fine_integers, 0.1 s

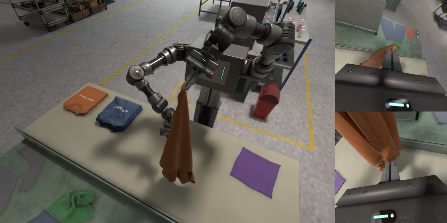R 607 -60 1087, 70 40 -59, 50 -87 0, 3. L 656 18 1619, 73 -28 -62, -15 -96 25, 3. Base. Camera 1150 183 2016, -63 -30 -72, -45 89 2
60720,-5971,108699,-25181,-6663,-12858,261,65569,1819,161865,25943,-483,11732,253,0,0,0

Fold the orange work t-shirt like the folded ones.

60708,-5982,108710,-25182,-6658,-12883,427,65539,1820,161911,25933,-505,11758,160,1,0,-5
